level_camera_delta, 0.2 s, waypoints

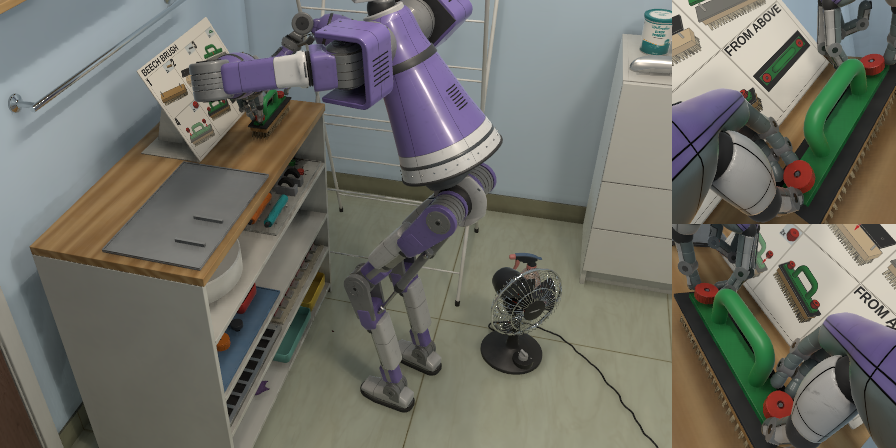R -210 1012 2108, 6 98 -17, -95 0 -31, 28, tips 15 24 124, 24 67 125, 6 67 125, -10 40 66. L -265 1013 1950, 14 99 10, 62 0 -79, 16, tips 15 -30 124, 24 -64 126, 6 -58 124, -10 -42 58. Base. Camera 1081, -2 59 81, 100 3 0

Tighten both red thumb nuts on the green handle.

R500500500500503500497t500499500i500495500m500496500r500500500 L500499500500499500486t500497499i500505498m500499500r500500501 B500500500
